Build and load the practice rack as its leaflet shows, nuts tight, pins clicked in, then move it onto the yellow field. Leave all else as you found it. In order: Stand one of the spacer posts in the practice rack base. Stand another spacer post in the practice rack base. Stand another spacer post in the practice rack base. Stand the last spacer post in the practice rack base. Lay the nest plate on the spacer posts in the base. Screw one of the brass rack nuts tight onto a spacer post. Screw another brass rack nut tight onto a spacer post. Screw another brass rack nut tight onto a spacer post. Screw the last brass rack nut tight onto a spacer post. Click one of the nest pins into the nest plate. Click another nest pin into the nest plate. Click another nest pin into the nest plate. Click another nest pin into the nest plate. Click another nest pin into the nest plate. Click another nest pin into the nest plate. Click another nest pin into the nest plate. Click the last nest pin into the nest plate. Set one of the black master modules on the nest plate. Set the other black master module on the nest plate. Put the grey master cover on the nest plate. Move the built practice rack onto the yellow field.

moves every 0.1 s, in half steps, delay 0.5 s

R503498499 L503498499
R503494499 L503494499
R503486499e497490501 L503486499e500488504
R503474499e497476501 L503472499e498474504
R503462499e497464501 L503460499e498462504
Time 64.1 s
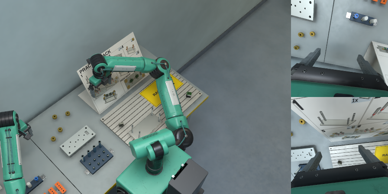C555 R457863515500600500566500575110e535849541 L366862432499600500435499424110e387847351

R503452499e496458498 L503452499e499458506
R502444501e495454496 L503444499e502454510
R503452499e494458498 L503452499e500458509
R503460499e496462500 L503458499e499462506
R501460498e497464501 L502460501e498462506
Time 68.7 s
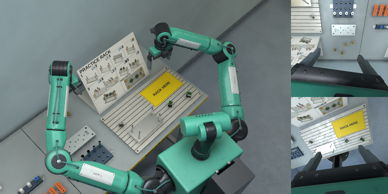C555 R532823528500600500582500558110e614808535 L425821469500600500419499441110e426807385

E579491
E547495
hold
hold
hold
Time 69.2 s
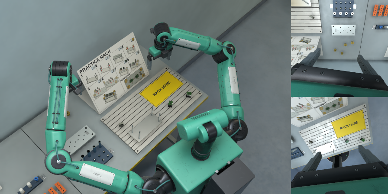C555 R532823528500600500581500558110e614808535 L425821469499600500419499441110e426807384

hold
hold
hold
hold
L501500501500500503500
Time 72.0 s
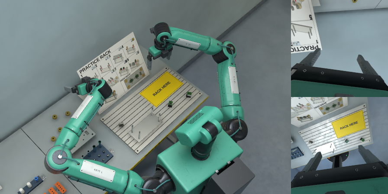C555 R532823528500600500581500558110e614808535 L428832502433547557427475436110e426809385

L473404435544530478500e505540394
L481392431548530489500e508542405
L497388432550532508500e509544422
L521390438549532529500e509536443
L553404448548534554500
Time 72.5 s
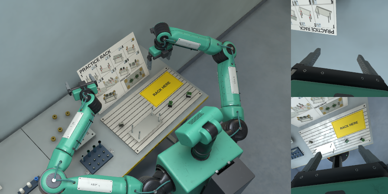C555 R532823528500600500581500558110e614808535 L431821499464528589408505461110e422815362

L590422461543534580500
L622454473540534602500
L641488480538534610500
L645524484535534610500e490496532
L636552481533536606500e489496539
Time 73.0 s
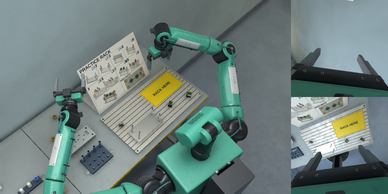C555 R532823528500600500582499558110e614808535 L429794482494488599401515496110e425825338

L624576477530538603500e490492537
L606594473527540601500e490494537
L588608469526542597500
L564616469524544592500
L542618466521544587500
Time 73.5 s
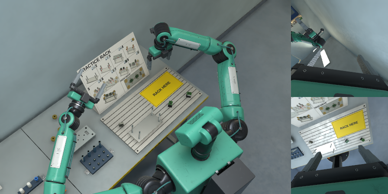C555 R532823528500600500581499558110e614808535 L460785474547473584431429516110e425826338

L521616465516544583500e493498534
L500610465512544579500
L484602467509544573500
L472592469506542568500
L462582473501540564500e494500533
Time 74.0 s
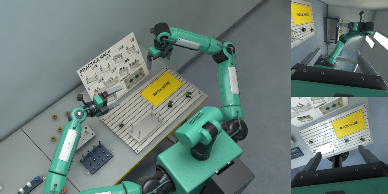C555 R532823528500600500581499558110e614808535 L486812466581517555521402500110e422824347

L455570475500538559500e494504533
L451558480500534554500e497500527
L450548481497530548500e498498526
L448538482494528546500e498496526
L451526485493524540500e498498523
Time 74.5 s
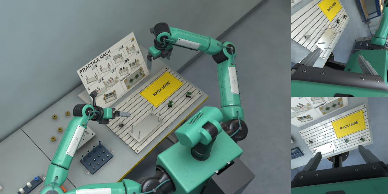C555 R532823528500600500581499558110e614808535 L484841457568568528574440469110e421823354

L456518489495520536500e498502520
L460514490494518530500e498502517
L466510490494514527500e499500518
L471506493494512522500e499500516
L478502494495510517500e499500513
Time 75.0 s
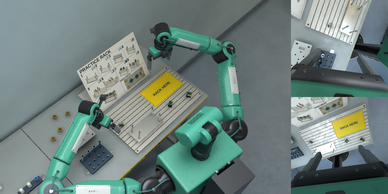C555 R532823528500600500581499558110e614808535 L470857452533594510580478444110e421823360

L484500496496506513500
L491498498498504509500
L497498497
hold
L501498499
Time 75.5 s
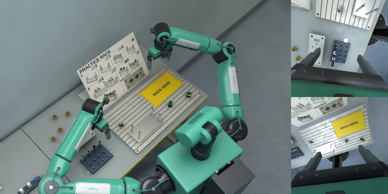C555 R532823528500600500581500558110e614808535 L459861449507600502574496433110e420823363

hold
hold
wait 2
L504498498
L507496498
hold
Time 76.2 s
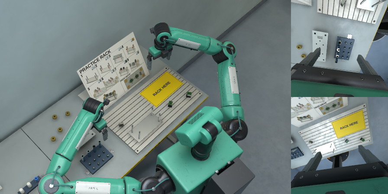C555 R532823528500600500581500558110e614808535 L456861449500600500572499430110e420823364

L503498500
hold
R504500498 L501502499501500501460
R516510504500508500500e520498499 L501518499501500501460
R532524510500518500500e544492497 L501540499500500500460
R552542517500530500500e572484493 L503568497499500501462
R566554525501542501500e592484489 L501588499
R575562528501546501500e592504492 L501580499
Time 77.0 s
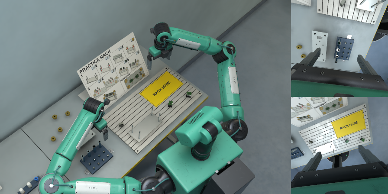C555 R532823528500600500581500558110e614808535 L456861449500600500572499430110e420823364

R576564529499546501500e583528498 L504558498
R576564529499546501500e578538498 L503530500
R575564528500546500500
R573564526500546500500
R572560525500544500500
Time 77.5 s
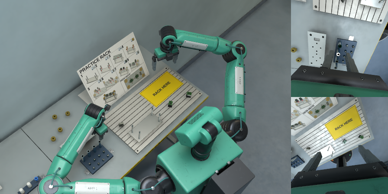C555 R542832532500600501592499539110e629805534 L456875449500600500572500430037e419828364

R559548521500536500500
R543536515500526500500
R523518507500514500500 L500500497
hold
R500498497
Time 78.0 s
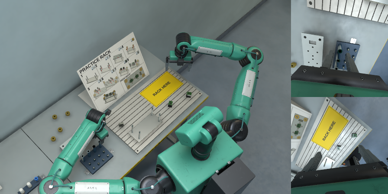C555 R562850540500600500600500496110e652815532 L456884449500600500572500430036e419831363

hold
hold
hold
hold
R503496497
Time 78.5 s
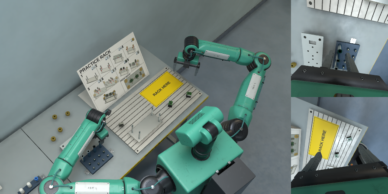C555 R572858543499600500597501475110e662821530 L456884449500600500572500430036e419831363

hold
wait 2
L501520499
L503540497
L503548497
L503542497
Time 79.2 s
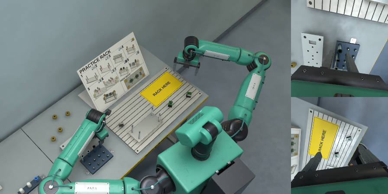C555 R572858543500600500597500475110e662821530 L456884449500600500572500430036e419831363

L501524499
hold
hold
hold
hold
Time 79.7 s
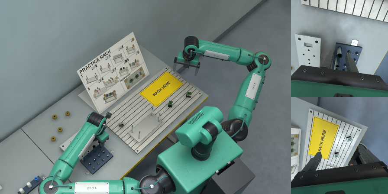C555 R572858543500600500597500475110e662821530 L457892449500600500571500430036e419834364

hold
L500500497
hold
L500498497
hold
hold
L501498499500500500476
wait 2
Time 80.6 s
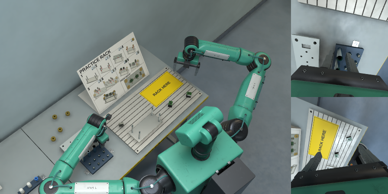C555 R572858543500600500597500475110e662821530 L456894449500600500571500430036e418836363

hold
L501496499
L501478499
L501456499
L501430499
L501408499e503464500
L504400501501500499500e506456505
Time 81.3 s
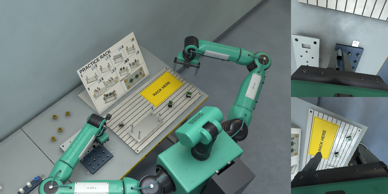C555 R572858543500600500597500475110e662821530 L456894449500600500572500430016e418836363

L513402506
L540426518
L567452531
L582476540
L590490544e515470590
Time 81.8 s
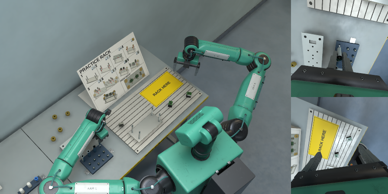C555 R572858543500600500597500475110e662821530 L456880448500600500572500430016e419830363

L593498544e520470591
L592498541
L590498541
L585500540
L565506530
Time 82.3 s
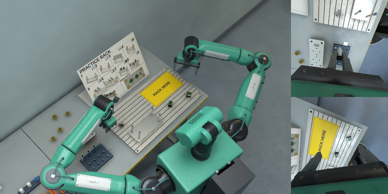C555 R572858543500600500597500475110e662821530 L469863455500600500572500430016e421821376

L542512517
L519508506
hold
hold
hold
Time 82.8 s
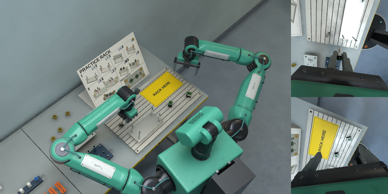C555 R572858543500600500597500475110e662821530 L493863467500600500572500430016e428814401

L498514496
L495530493e497508497
L497532494e496512499
L498526496
L501526496
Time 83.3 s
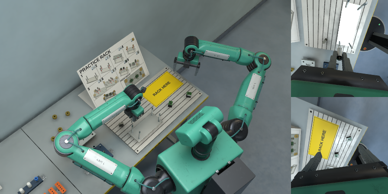C555 R572858543500600500597500475110e662821530 L499865470500600500572500430016e430814407

L500530497
L500544497
L500558497
L500568497
L500560497
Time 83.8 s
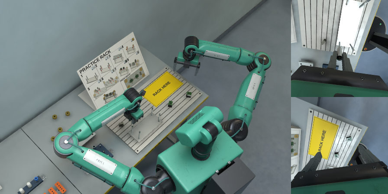C555 R572858543500600500597500475110e662821530 L499871469500600500572500430016e429816406

L500544497
L500524497e502506504
L500510497e501498501
Le501500501
hold
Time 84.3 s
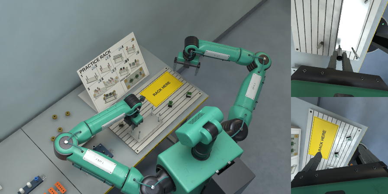C555 R572858543500600500597501475110e662821530 L499885469500600500572500430016e428824408

hold
L500498497500500500515
hold
hold
hold
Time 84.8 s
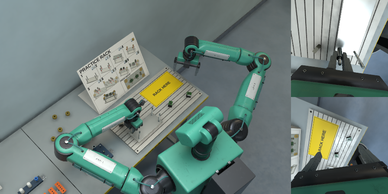C555 R572858543500600500597501475110e662821530 L499892469500600500572500430016e428826409

L500494497
L500474497
L497452497
L487434491
L469430480500500500505
L439460463
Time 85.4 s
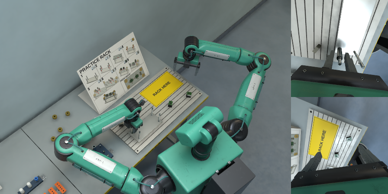C555 R572858543500600500597501475110e662821530 L499892469500600500572500430031e428826409

L416494450
L404514442e470524397
L403516443e477522395
L404514445
L407514445
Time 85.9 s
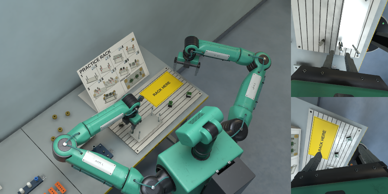C555 R572858543499600500597501475110e662821530 L495879467500600500572500430036e427821403

L407514445
L410516447
L432530459
L461544475e503518464
L483548489e501512487
